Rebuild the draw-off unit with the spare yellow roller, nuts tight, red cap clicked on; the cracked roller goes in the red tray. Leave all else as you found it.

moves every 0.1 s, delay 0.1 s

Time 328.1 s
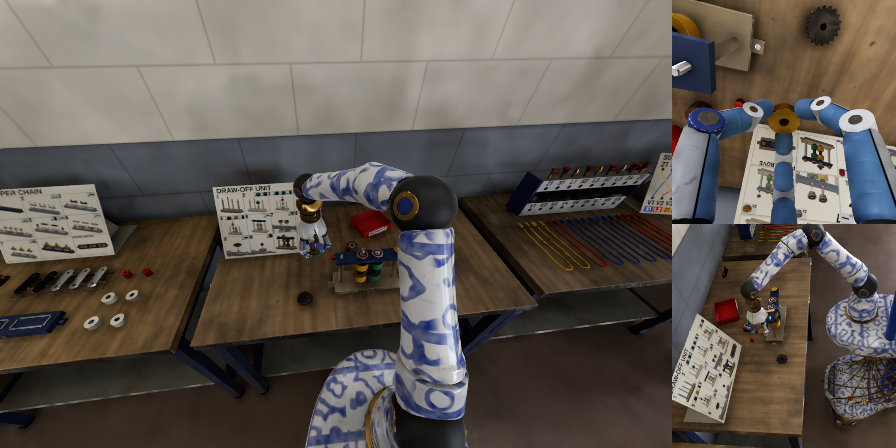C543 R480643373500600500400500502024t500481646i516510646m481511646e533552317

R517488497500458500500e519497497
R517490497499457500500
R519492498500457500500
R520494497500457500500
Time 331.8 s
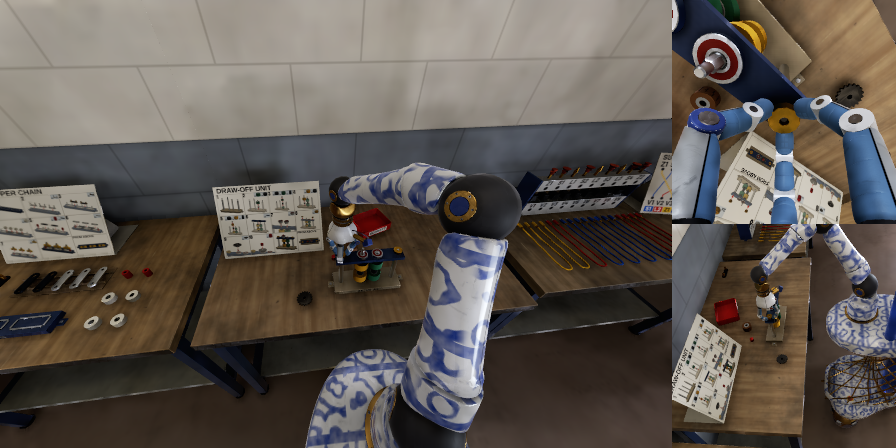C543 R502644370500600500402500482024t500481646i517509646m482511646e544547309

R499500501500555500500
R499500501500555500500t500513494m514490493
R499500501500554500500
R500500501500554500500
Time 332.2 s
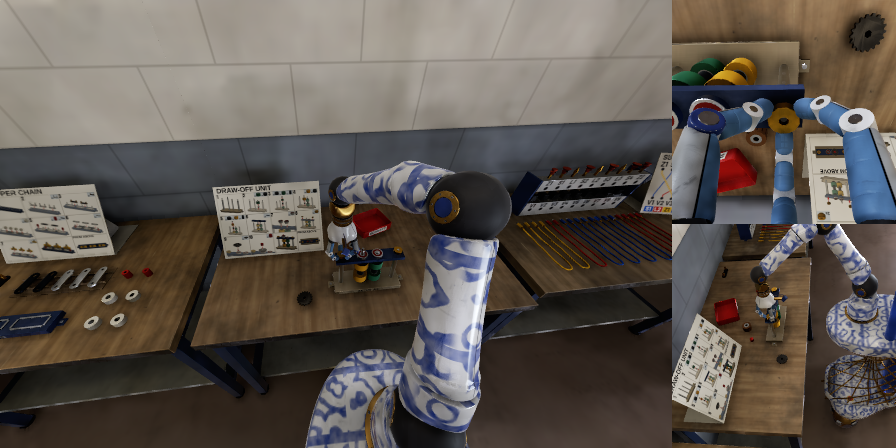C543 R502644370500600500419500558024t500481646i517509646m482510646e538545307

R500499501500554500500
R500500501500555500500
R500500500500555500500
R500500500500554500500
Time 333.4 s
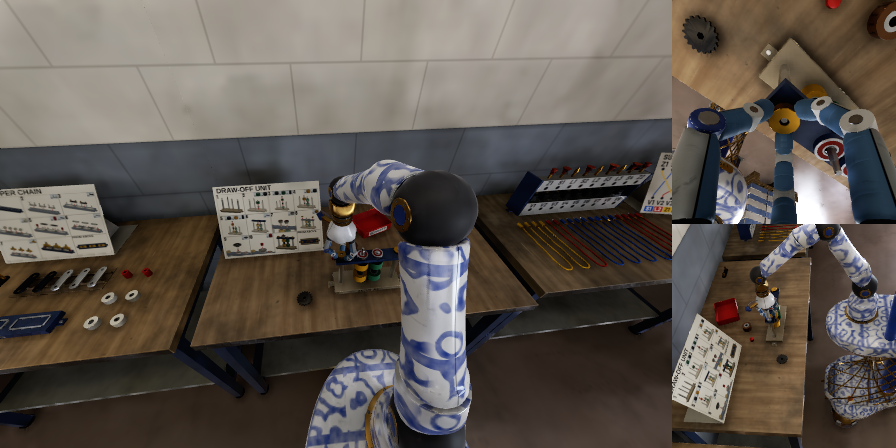C543 R502644370500600500599500514024t500481646i516510646m482511646e526542303

R500500499500554500500
R500500498500551500500
R499500498500532499500
R499500499500512499500
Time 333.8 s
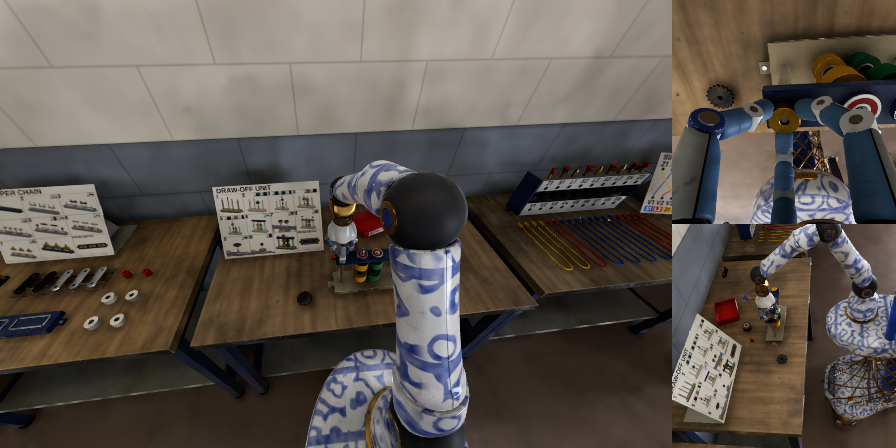C543 R502644370500600500582500443024t500481646i517510646m482510646e523542302

hold
hold
R499500498500497500500t500509496i487494494m511493494
R499500498500495500500t500503499i496498499m504497499
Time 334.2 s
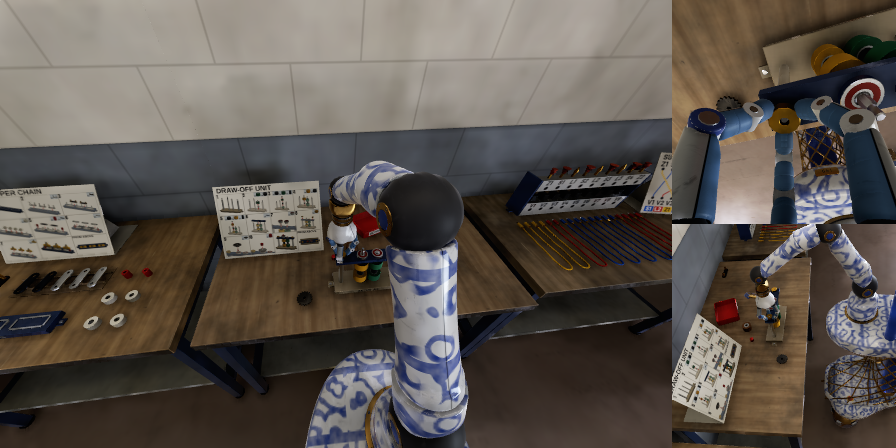C543 R502644370500600500579500439024t500481646i517510646m482511646e522542302

R499500499500492500500t500499500i501500500m499500500
R499500499500488500500t500499500i501500500m499501500
R499500499500472500500t500498500i501500500m498501500
R500500499500455500500t500498500i501500499m498502500
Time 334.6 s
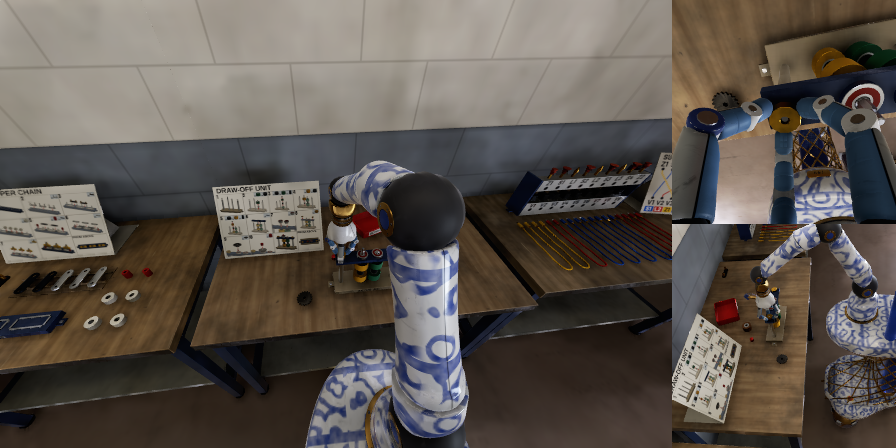C543 R502644370500600500587500451028t500479646i519512647m481511646e523542302

R500500500499447500500t500494500i504502499m495503500e512500504
R500500500499446500500t500494500i505502499
R500500500500446501500i505502500
R500500500500446501500i503501500
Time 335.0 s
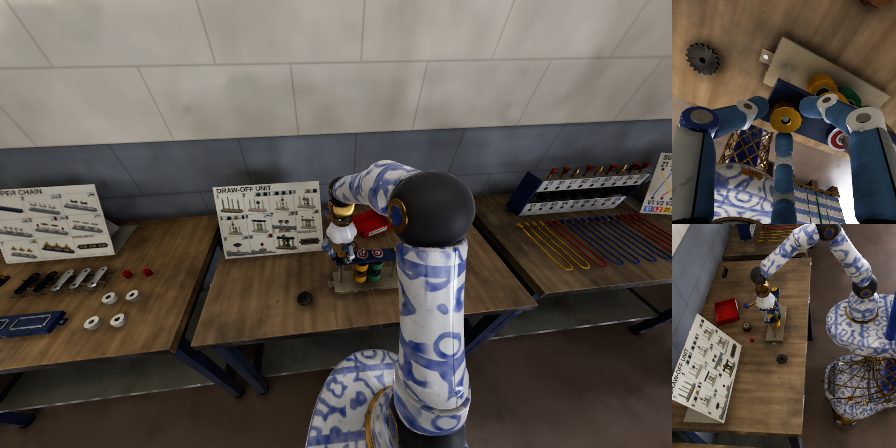C543 R502645370500600500597500525037t500473647i523513646m477514646e527543303

R501500500500446500500
R500500500500447500500
R500500500500446500500
R500499500500446500500
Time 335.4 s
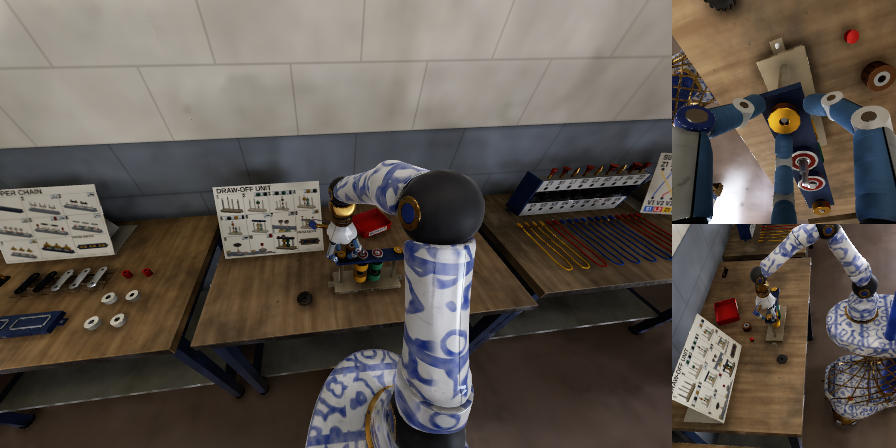C543 R502645370500600500550500586040t500472647i525514646m476514646e531543304

R501500500500446500500
R501500500500447500500e513503505
R500500500499447500500
R500500500499447500500
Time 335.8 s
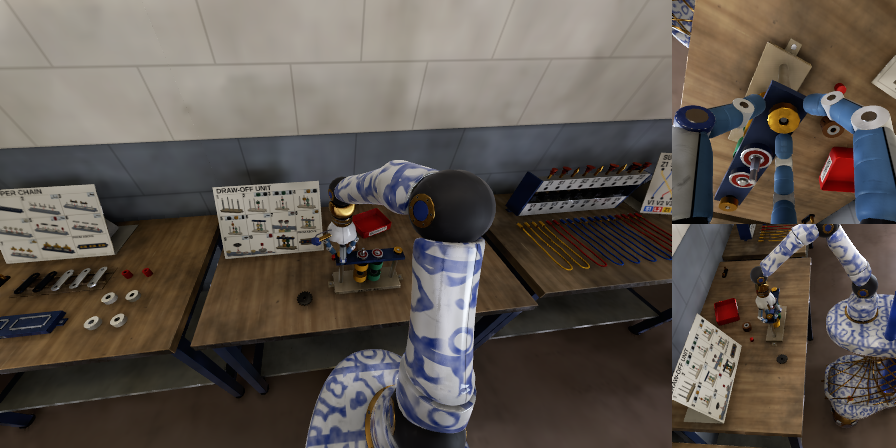C543 R502645370500600500474500596040t500472647i525514646m476514646e536544306

R500500500500447500500
R500500500500446500500
R500500500500446500500
R500500500500446500500
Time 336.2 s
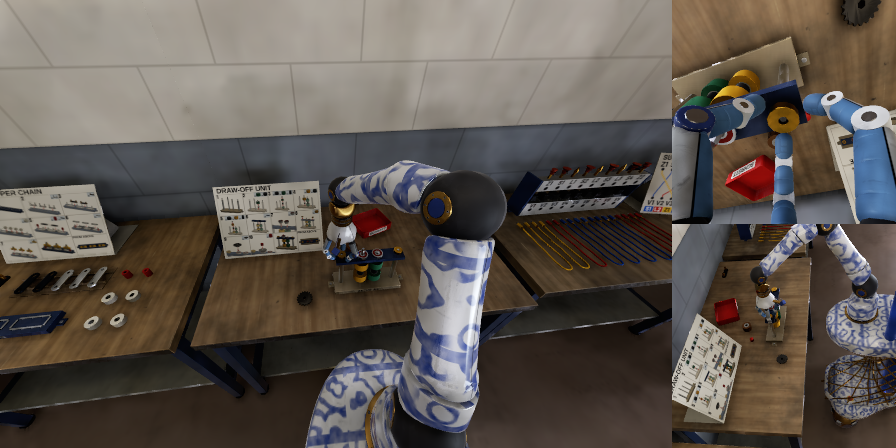C543 R502645370500600500413500549040t500472647i525514646m476514646e540545308

R500500499500447500500e516506506
R500500499499447500500
R501500500499446500500
R500500501500446500500
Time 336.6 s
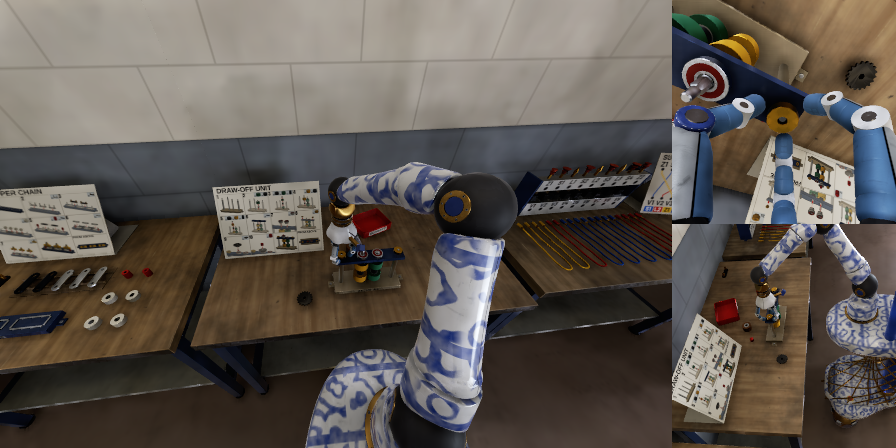C543 R502645370500600500404500473040t500472647i525514646m476514646e546548311

R500500500500446501500
R500500500500446500500
R500500500500447500500
R500500499500446500500
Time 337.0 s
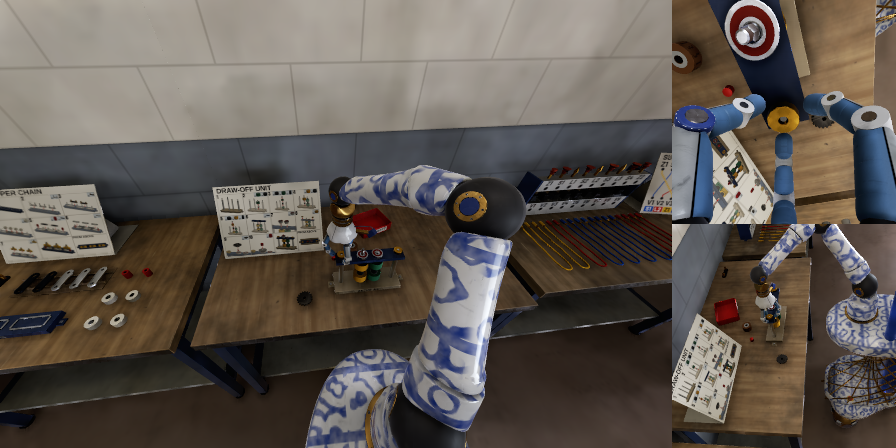C543 R502645370500600500451500413040t500472647i525514646m476514646e552552314

R501500500500446500500e519515510
R501500500500450500500
R500500500500468500500
hold
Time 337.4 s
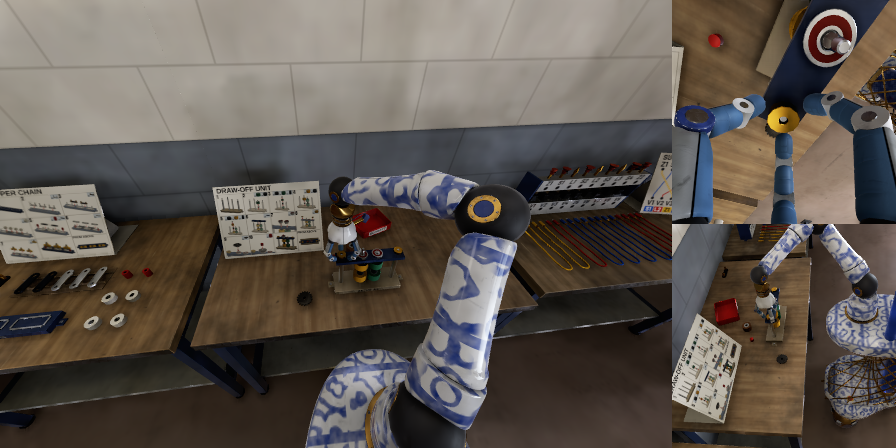C543 R502645370500600500523500403040t500472647i525514646m476514646e559557317

hold
hold
Rt500503500i498499500m502499500
R500500500500502500500t500505500i497498500m504498500
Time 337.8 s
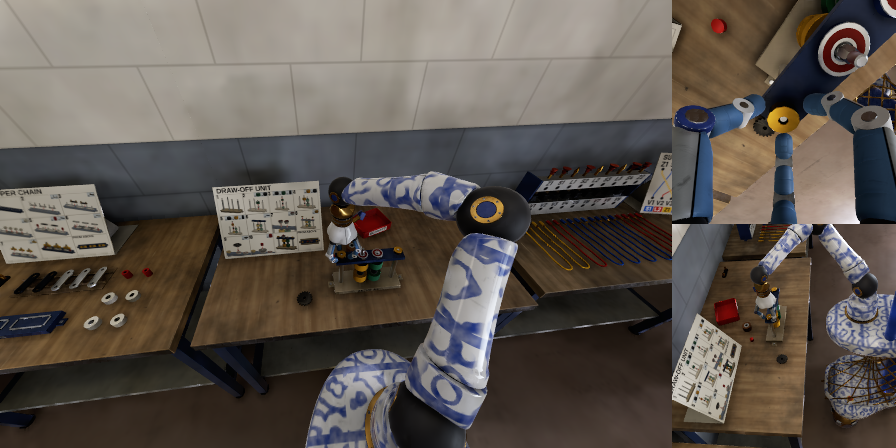C543 R502645370500600500527500404040t500473647i525514646m476514646e559557317

R500500500500505500500
R500499500500507500500t500505500i496498500m504498500
R500499500500511500500m504498500
R500500500500517500500t500501500i496498500
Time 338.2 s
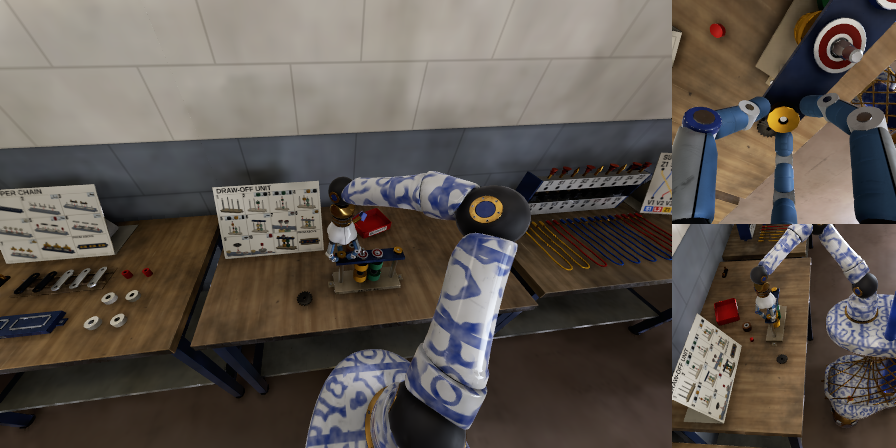C543 R502645370500600500516500401030t500478647i521512646m480512646e558556316

R500500500500531500500i499500500m501500500
R500500500500545500500t500514494i485491493m515491492
R500500500500551500500t500526486i471484480m529483479
R500499500500552500500t500532480i465480472m535479471
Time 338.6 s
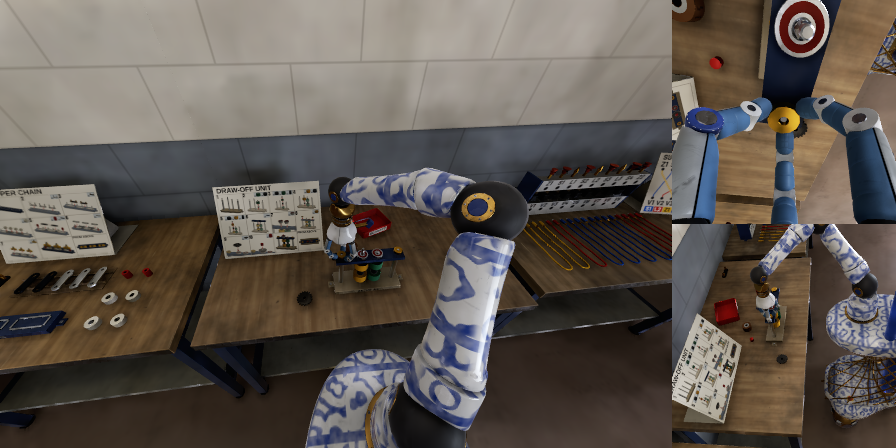C543 R502645370500600500460500408023t500480646i517510645m484511645e553552314

R500499500500553500500t500528483i468482475m532480475
R500498499500553500500t500526484i470483477m530481477
R500498499500552500500t500526485i470483478m529481478
R499499499500552500500e488494494
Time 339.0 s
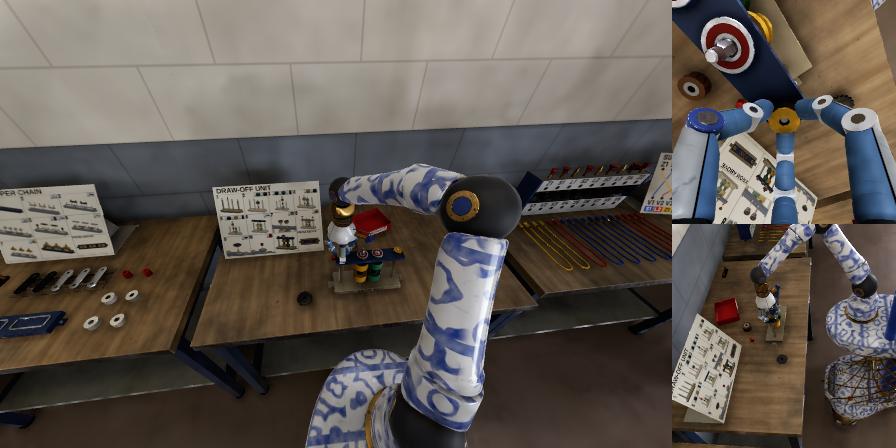C543 R502645370500600500407500463022t500481645i517510645m484511645e546548310

R499498499500553500500m530481477
R500498499500552500500
R499498499500552500500
R499498499500552500500
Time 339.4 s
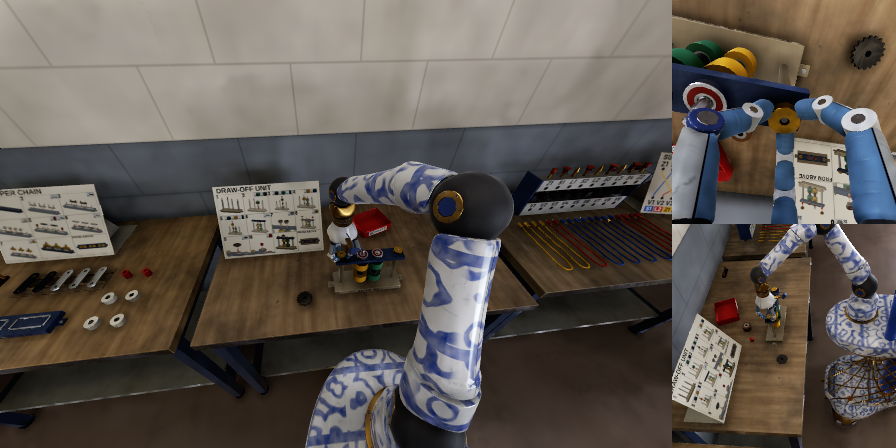C543 R502645370500600500408500538022t500481645i517510645m484510645e541546308

R499498500500553500500
R499498500500552500500
R499498500500553500500m529481478
R499499500500553500500
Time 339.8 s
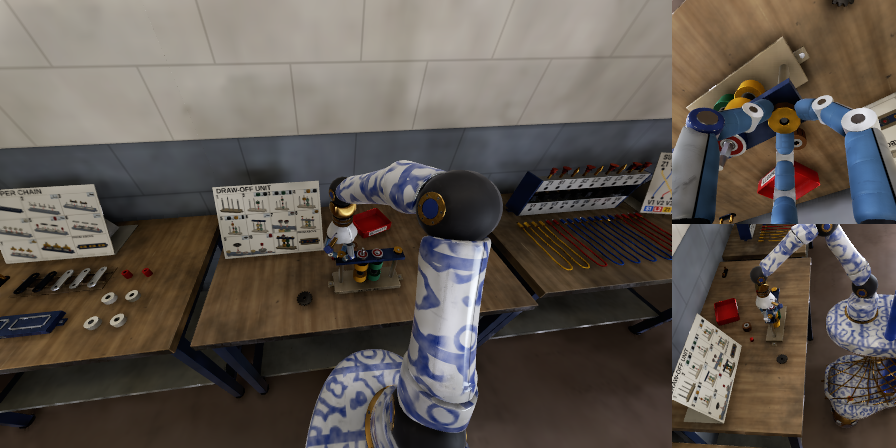C543 R502645370500600500461500592022t500481645i517510645m484510645e535544306

R499499500500553500500
R499498500500552499500e493498497
R499498500500553499500
R499499500500553500500
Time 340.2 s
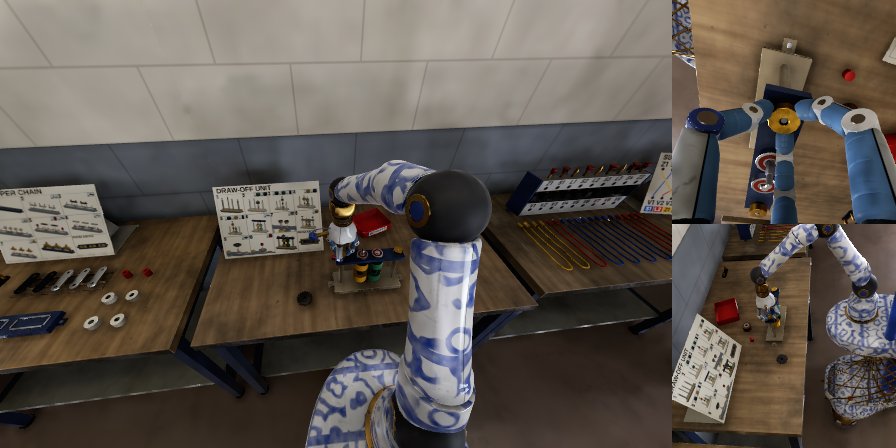C543 R502645370500600499537500593022t500481645i517510645m484510645e531543305

R499498500501553500500
R499498500500553500500t500525485i471483479
R499499500500553500500
R499499500500553500500
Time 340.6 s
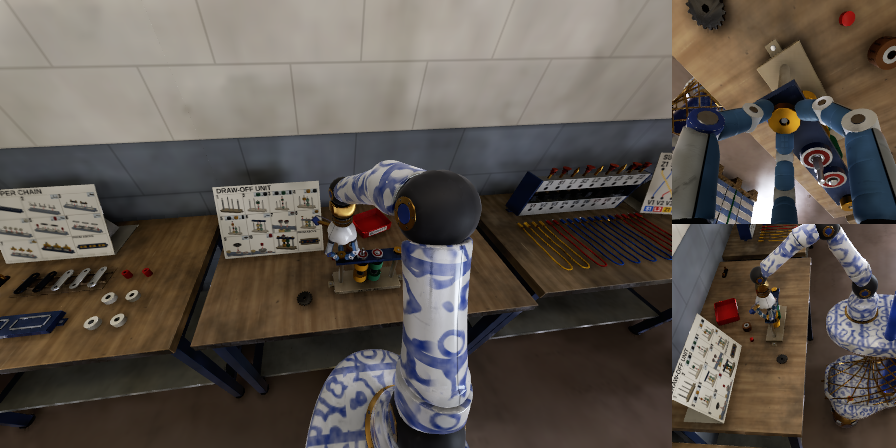C543 R502645370500600500591500541022t500481645i516510645m483510645e527543304

R499498500500553500500
R499498500500552500500
R499499499500552499500t500525485i470483478m530481477
R499499499500549499500
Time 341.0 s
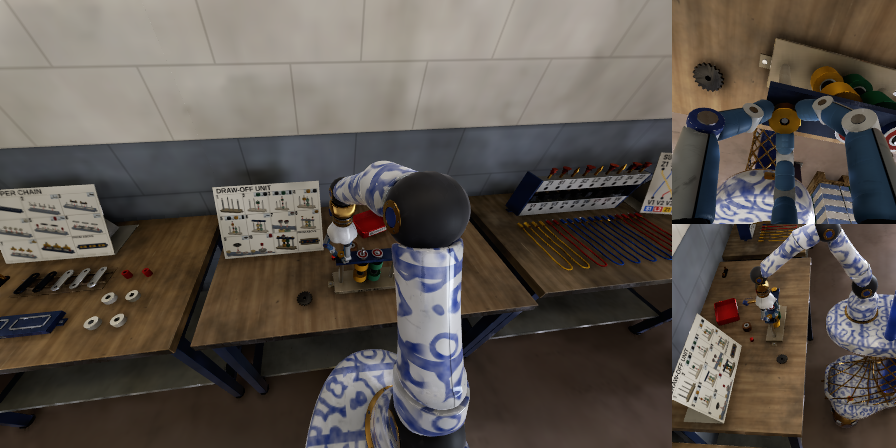C543 R502645370500600500594500466022t500481645i517510645m484511645e523542302

R499498500500532500500
hold
hold
hold
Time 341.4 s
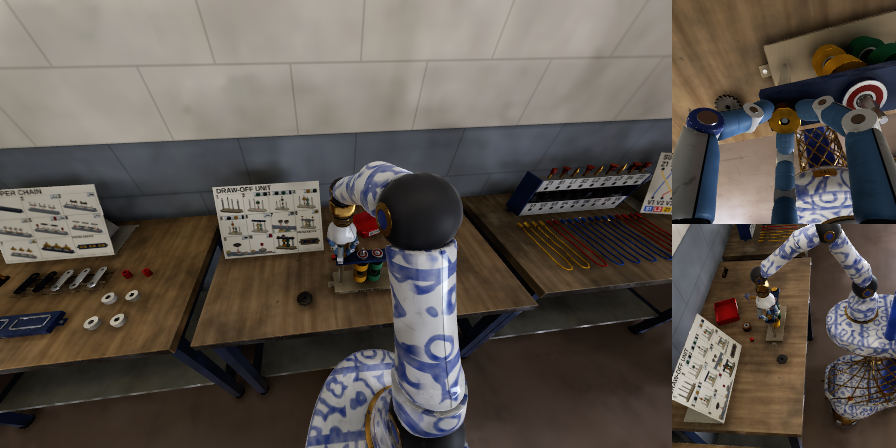C543 R502645370500600500580500440022t500482645i517510645m484511645e522542302

R499499499500498500500t500514494i483490491m517489491
R499499499500496500500t500499500i499500500m501500500
R499498499500493500500i501500500m499500500
R499499499500487500500t500499500i501500500m499501500
R500500500500471500500t500498499i501500499m499501499
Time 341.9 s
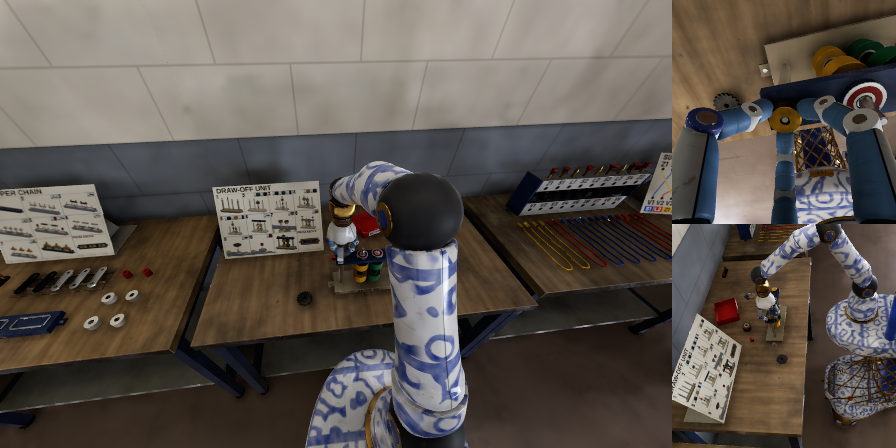C543 R502645370500600500584500446027t500480646i519512646m482512646e523542302

R501500500500456500500t500497500i501500499m498501500e510501504
R501500500500448500500t500496500i502500499m497502500
R500500500500447500500m497502499
R500500500500447500500t500497500m497501500
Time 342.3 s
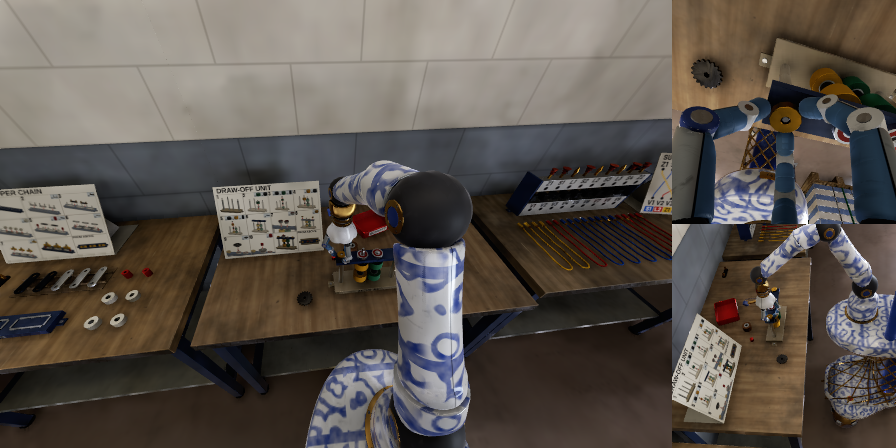C543 R502645370500600500600500507032t500476646i521512645m480513646e526543303

R500500500500447500500t500497501i502501501m497501501
R501500500500447500500i502501501
R500500500500447500500t500498501i502501501m498500501
R500500500500446500500
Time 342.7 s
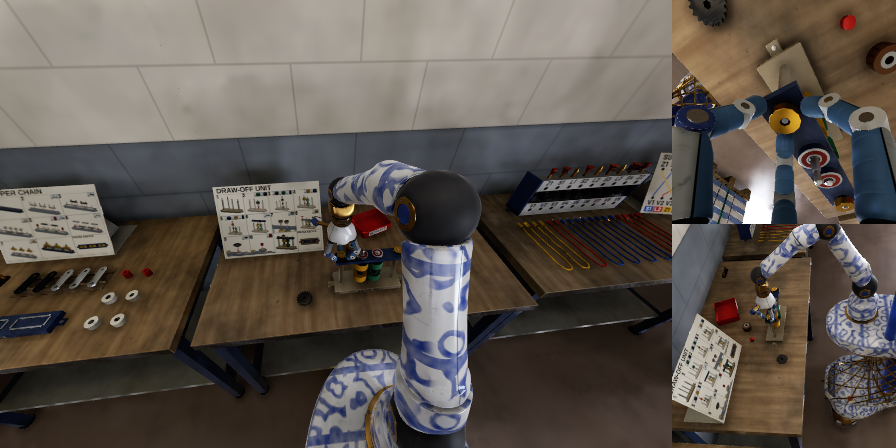C543 R502645370500600500565500576037t500473646i523513646m477514646e530543304

R500500500499447500500e513502505
R501500500499447500500
R501500500500447501500
R500499500500447501500
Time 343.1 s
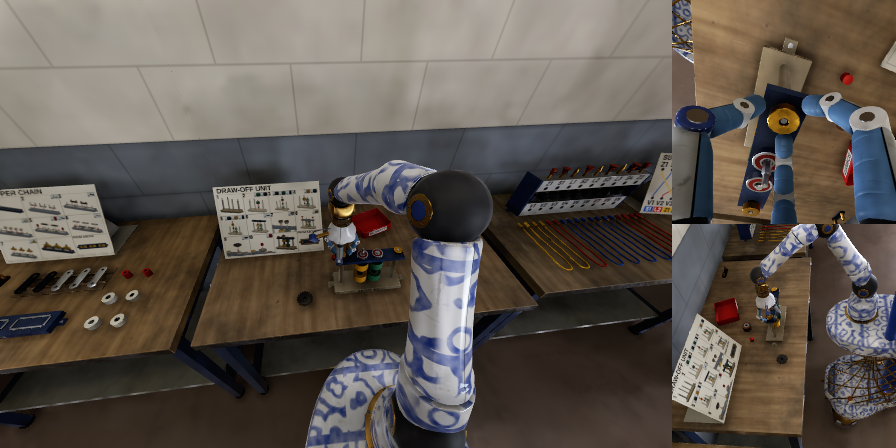C543 R502645370500600500493500600038t500473647i523514646m476514646e534544306

R500499500500447500500
R500500500500447500500
R500500500500446500500
R500500500500446500500
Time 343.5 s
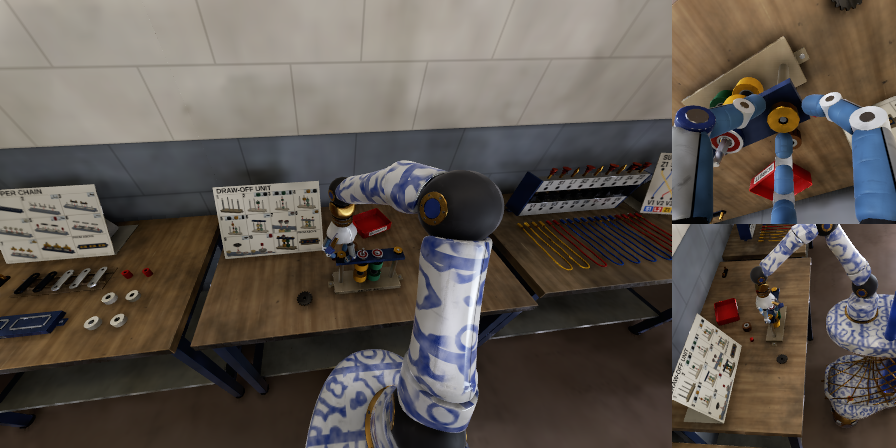C543 R502645370500600500424500565038t500473647i523514646m476514646e539545307

R500500500500447500500e515506506
R500500500500447500500
R501500500500447500500
R500500499500447500500
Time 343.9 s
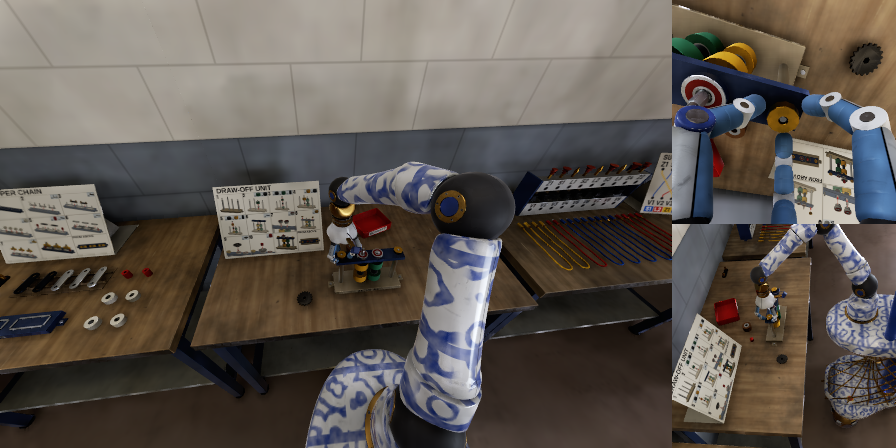C543 R502645370500600500400500492038t500473647i523514646m476514646e545547310

R500500499500447500500
R500500500500447500500
R500500500500446500500e517511509
R500500500500446500500
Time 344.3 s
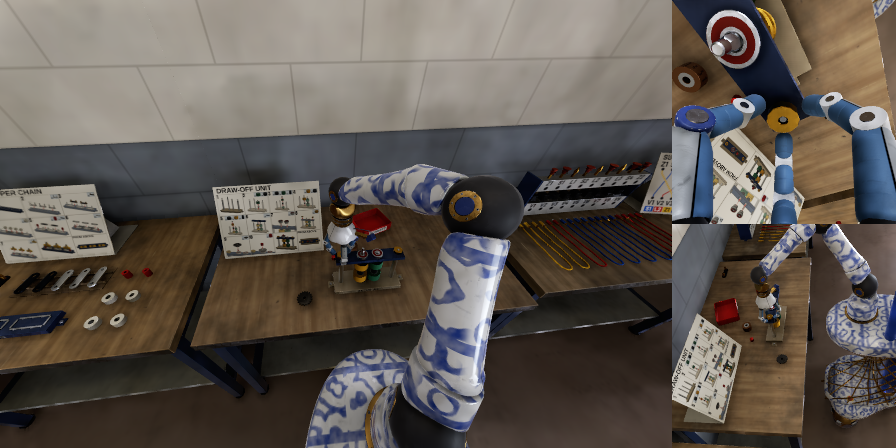C543 R502645370500600500434500425038t500473647i523514646m476514646e551551313

R501500500500446500500
R500500500500447500500
R500500500500451500500
R500500500500469500500
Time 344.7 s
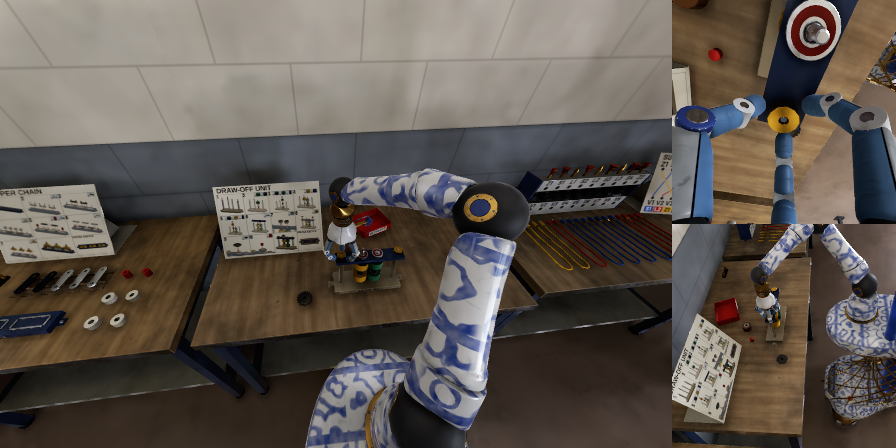C543 R502645370500600500507500400039t500473647i523514646m476514646e558556316

hold
hold
hold
R500500500500501500500t500505500i497498500m504498500
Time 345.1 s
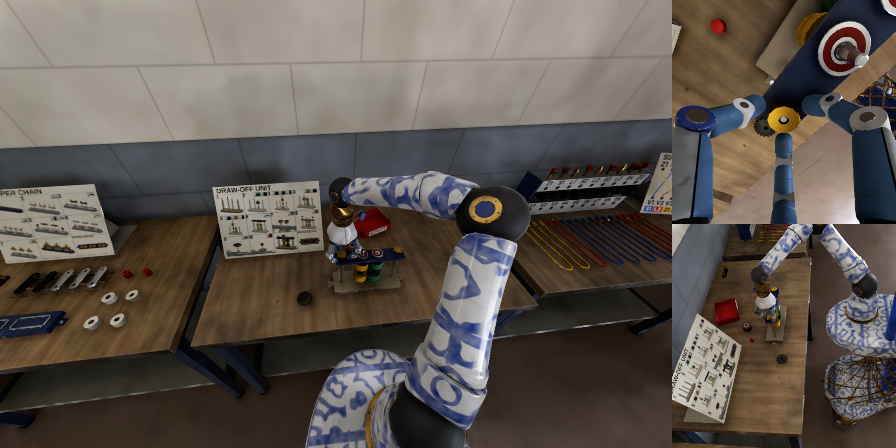C543 R502645370500600500526500403039t500473647i523514646m476514646e558556317

R500500500500502500500
R500500500500504500500t500505500m504498500
R500500500500507500500t500504500i497498500m504498500
R500500500500511500500i497498500
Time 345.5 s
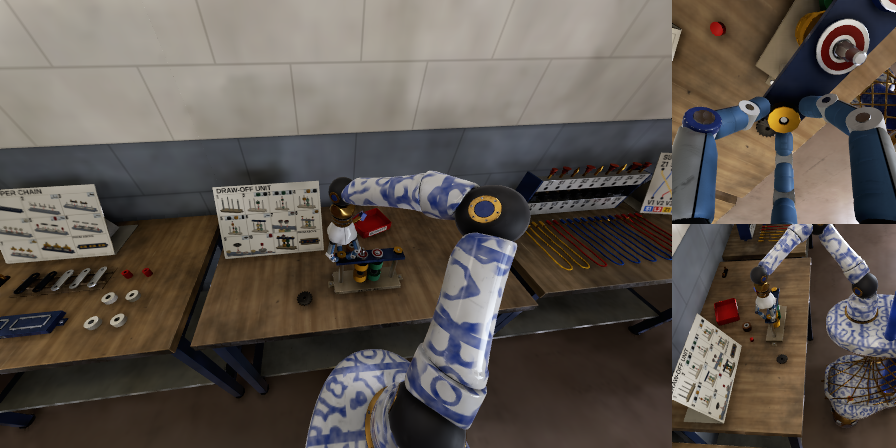C543 R502645370500600500520500402030t500478647i520512646m480511647e558556316

R500499500500517500500t500510496i488493495m512493494
R500499500500531500500t500522488i475486484m526485483e493494496
R500500500500545500500t500528483i468482476m532481475
R500499500500552500500t500523487i472485481m527483480
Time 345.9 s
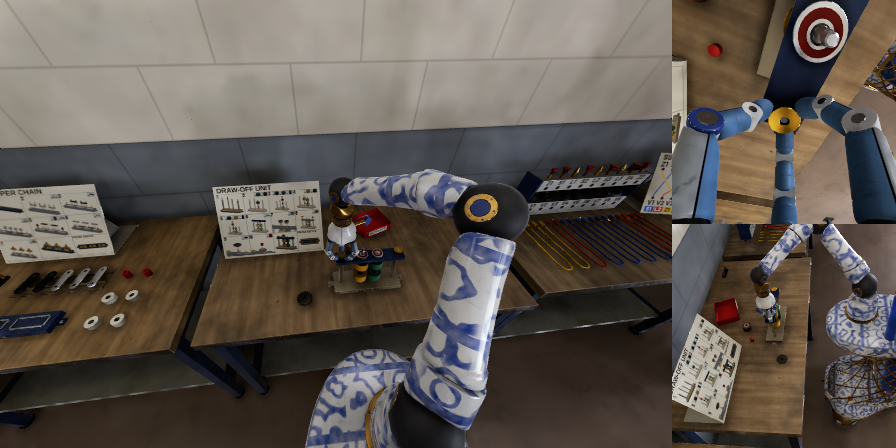C543 R502645370500600500477500403023t500481645i518509645m484511645e554553315

R500498499500553500500i472486481
R500498499500553500500t500523487i470486480m527481480
R500498499500553500500t500524486i470486479m527481479
R500498499500553500500
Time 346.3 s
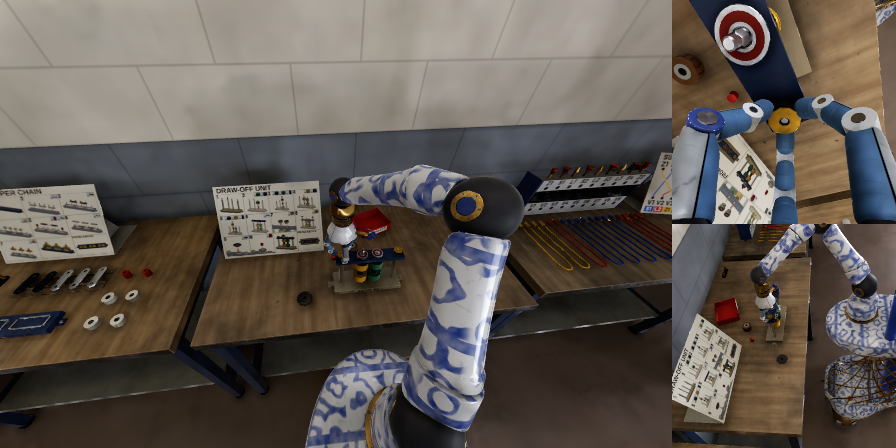C543 R502645370500600500415500447023t500481645i518509645m484510645e547549311

R499498499500552500500
R499498499500552500500e488495495
R499498499500553500500m529481478
R499498500500553500500i470485478
